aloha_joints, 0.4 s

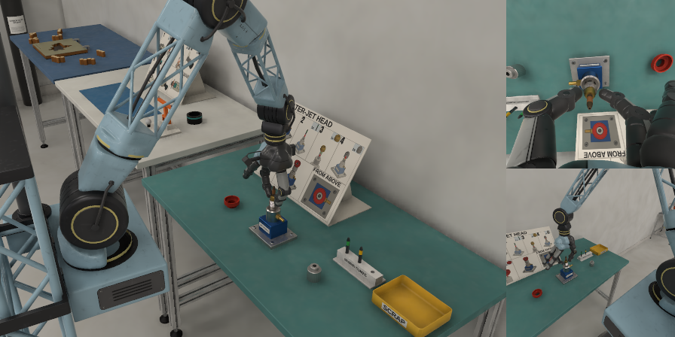R joints 9 29 31 121 -24 37 -52, 585 154 943, 0 0 -100, 0 100 0, 29, tips 0 -27 176, 30 124 157, 0 25 178, -30 122 159. Torso joints 506. Camera -50 -953 1734, 40 78 -48, 89 -46 0
[0.162, 0.501, 0.537, 2.103, -0.422, 0.642, -0.902, 0.19, 0.000, -0.027, 0.176, 0.030, 0.124, 0.157, 0.000, 0.025, 0.178, -0.030, 0.122, 0.159, 0.506]

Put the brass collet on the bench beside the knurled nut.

[0.159, 0.504, 0.534, 2.106, -0.425, 0.636, -0.898, 0.21, 0.000, -0.029, 0.176, 0.030, 0.124, 0.158, 0.000, 0.027, 0.178, -0.030, 0.125, 0.157, 0.506]
